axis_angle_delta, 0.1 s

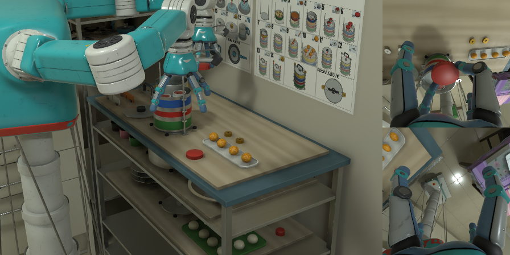R 366 -333 289, 0 0 -100, -92 -40 0, 126, tips 0 -83 117, 83 0 117, 0 83 117, -83 0 117. L 569 167 223, -8 -14 -99, 85 -52 0, 49, tips 0 31 123, 78 0 121, 0 -31 123, -78 0 121. Base. Camera 63 -1543 750, 24 89 -39, 96 -27 -2

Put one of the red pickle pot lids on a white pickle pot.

right position: 0.0 0.0 0.0; index: 0.0 0.0 0.0; middle: 0.0 0.0 0.0; ring: 0.0 0.0 0.0
left position: -0.5 -0.1 2.5; rotation: 0.13 0.10 0.99 4.6; gripper: 3.4; thumb: 0.0 -0.8 -0.2; index: -0.1 0.0 0.1; middle: 0.0 1.2 -0.4; ring: 0.1 0.0 0.0
base: 0.0 0.0 0.0
